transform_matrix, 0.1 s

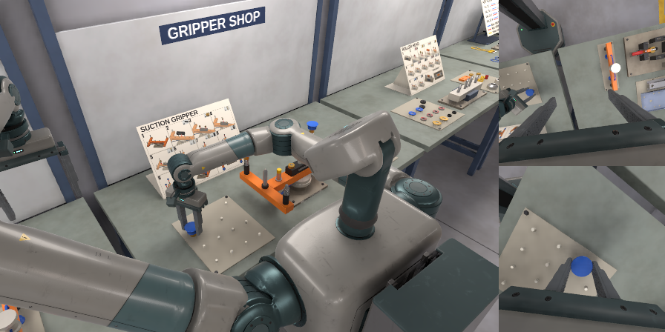R 587 123 36, -1 0 -100, 86 51 -1, 48. L 544 472 375, 0 0 -100, 0 100 0, 128. Base. Camera -194 397 887, 67 -44 -59, -56 -83 -2
right matrix: -0.510 0.860 -0.005 0.587 0.860 0.510 -0.005 0.123 -0.001 -0.007 -1.000 0.036; gripper: 0.048
left matrix: -1.000 -0.002 0.001 0.544 -0.002 1.000 -0.001 0.472 -0.001 -0.001 -1.000 0.375; gripper: 0.128
base: 0.000 0.000 0.000

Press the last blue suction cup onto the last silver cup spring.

right matrix: -0.509 0.861 -0.005 0.584 0.861 0.509 -0.004 0.116 -0.001 -0.007 -1.000 0.061; gripper: 0.038
left matrix: -1.000 -0.002 0.001 0.544 -0.002 1.000 0.001 0.472 -0.001 0.001 -1.000 0.375
